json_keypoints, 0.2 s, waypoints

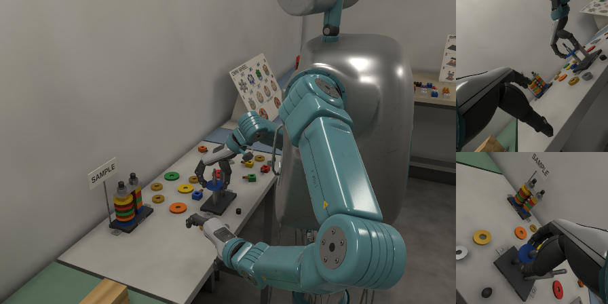R 352 -14 90, 5 -3 -100, 99 16 4, 47, tips 15 13 124, 21 74 126, 4 77 125. L 274 250 82, 55 -33 -77, -66 40 -64, 96, tips 15 12 123, 21 -106 124, 4 -106 125. Base. Camera -36 970 710, 30 -85 -44, -94 -33 0
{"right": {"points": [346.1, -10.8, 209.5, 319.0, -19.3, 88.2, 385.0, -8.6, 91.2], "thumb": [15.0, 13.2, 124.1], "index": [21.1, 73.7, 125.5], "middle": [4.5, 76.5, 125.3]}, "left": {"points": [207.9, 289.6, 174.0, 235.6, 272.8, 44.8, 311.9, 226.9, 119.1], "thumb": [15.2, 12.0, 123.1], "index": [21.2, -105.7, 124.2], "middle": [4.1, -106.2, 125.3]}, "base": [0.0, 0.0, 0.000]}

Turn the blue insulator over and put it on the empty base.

{"right": {"points": [346.5, -11.7, 203.0, 326.8, -19.0, 82.0, 378.0, -10.7, 84.3], "thumb": [15.4, 18.6, 123.8], "index": [20.9, 70.6, 125.1], "middle": [4.5, 75.9, 124.8]}, "left": {"points": [208.0, 289.6, 173.9, 235.7, 272.7, 44.7, 312.0, 226.9, 119.0]}, "base": [-0.1, 0.1, 0.000]}
